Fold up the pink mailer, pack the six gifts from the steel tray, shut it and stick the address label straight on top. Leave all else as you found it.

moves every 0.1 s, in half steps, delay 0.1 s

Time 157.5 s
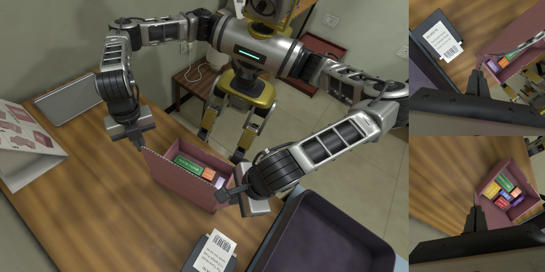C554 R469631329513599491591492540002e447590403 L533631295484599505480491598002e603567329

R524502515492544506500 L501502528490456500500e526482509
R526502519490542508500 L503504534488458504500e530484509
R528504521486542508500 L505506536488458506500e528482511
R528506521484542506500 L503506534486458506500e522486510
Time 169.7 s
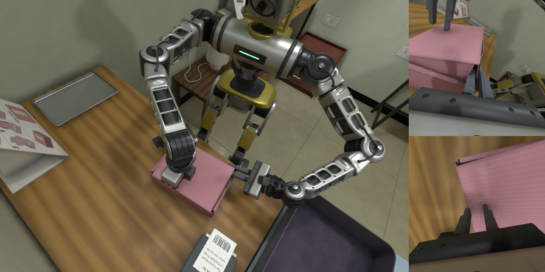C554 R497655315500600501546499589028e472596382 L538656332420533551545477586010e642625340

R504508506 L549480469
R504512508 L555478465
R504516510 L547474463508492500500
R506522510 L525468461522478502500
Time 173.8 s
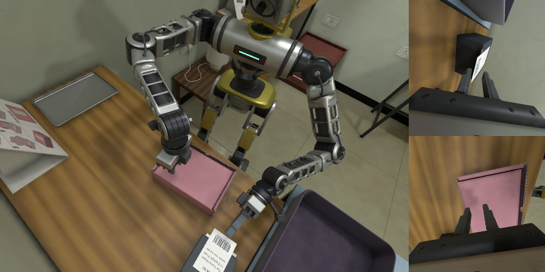C554 R491648326499600500546500589028e460591391 L535658278437533430482406471026e632649352

R439498553 L490502490
R449498545 L492500492
R471500527 L496500494
R488500510
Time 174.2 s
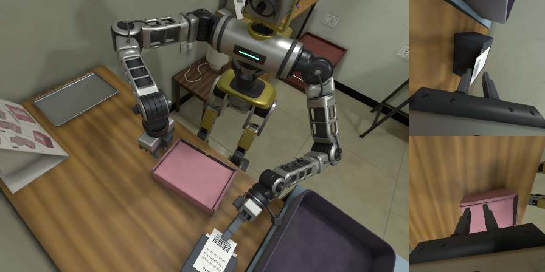C554 R478648337500600500546500589028e448590402 L533659276436533430482406471026e629649350

hold
hold
L500500500500500500475
hold
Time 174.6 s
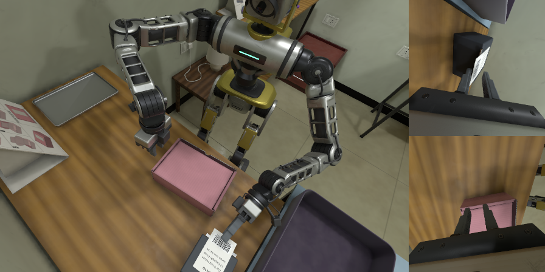C554 R476647338500600500546500589028e446590404 L532659275436533430482406471026e629649350

hold
hold
hold
hold
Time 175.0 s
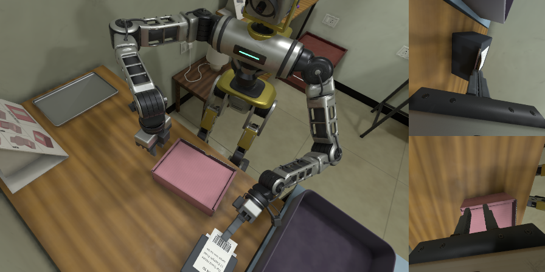C554 R476647338500600500546500589028e447590404 L532658275436532430483406472000e629649350

L500504500
L500488500
L498470496
L496456494
L494456492
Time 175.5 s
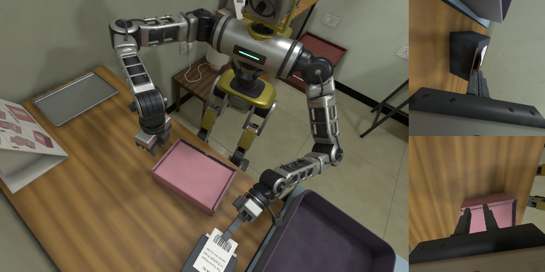C554 R476648338500600501546500589028e447590404 L532655275436533430483406472000e629647349

L492452490
L492446492
L492430504
L492414522
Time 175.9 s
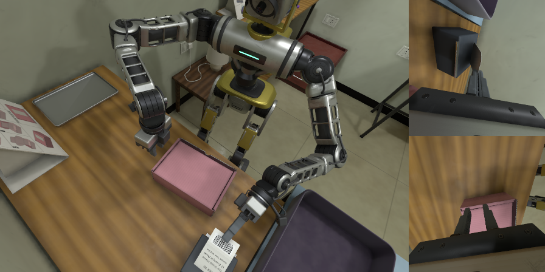C554 R476648338500600500546500589028e447590404 L531645273437533430482406471000e628643344

L485434554500498500500
L474470585
L466494603
L464498607500498500500
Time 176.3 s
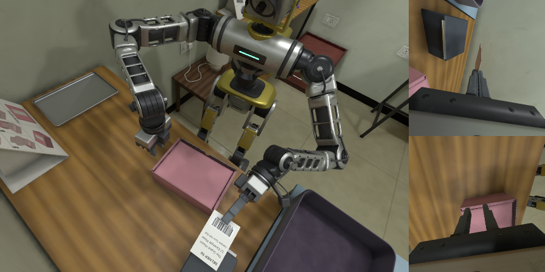C554 R477648338500600500546500589028e447590404 L527632284437533430482406471000e625642342

L466502609
L466504609500498500500e449542529
L464506607
L464506605500498500500
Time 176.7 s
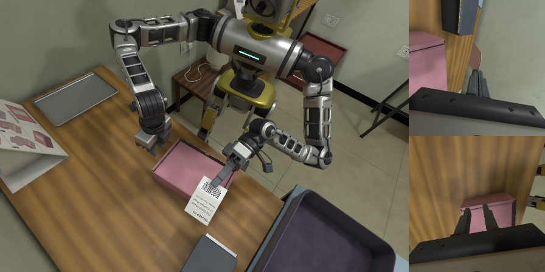C554 R477647338500600501546500589028e447590404 L520632307438533429483406471000e617650347

L468510603
L472514597500498500500
L481530566
L489544532
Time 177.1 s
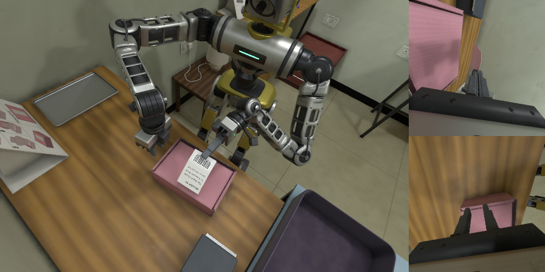C554 R476648338500600501546500589028e447590404 L513634329439533428483406471000e604657354

L496536508
L500516500
hold
hold
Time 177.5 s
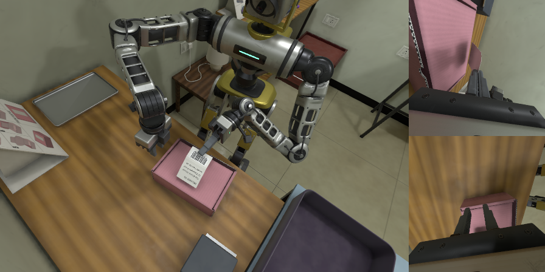C554 R477648338500600500546500589028e447590404 L512641333439533428484406471000e605660358

R534502481500502500500 L500514498
R569504460498504502500 L502528498
R585506452 L504536502
R583506452498502502500 L506536506
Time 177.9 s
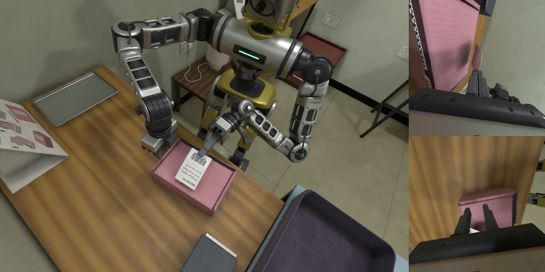C554 R483648334499600500547500588028e451590399 L512644333439533428483406471000e607660359

R581506452496504500500 L506532510
R579508454496504500500 L506530510
R559520467 L504526510
R538532481 L502526508
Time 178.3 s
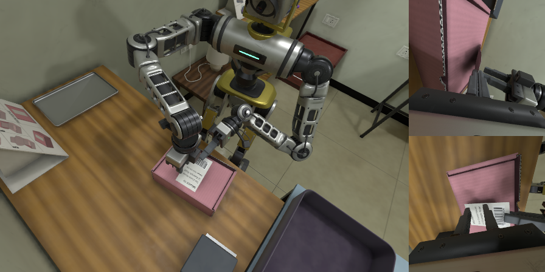C554 R501649324498600499549502587028e464591387 L513651334439533428483406471000e611662362

R518536494 L502524506
R506534500 L502522504
R502526500 L502514502
R500522500
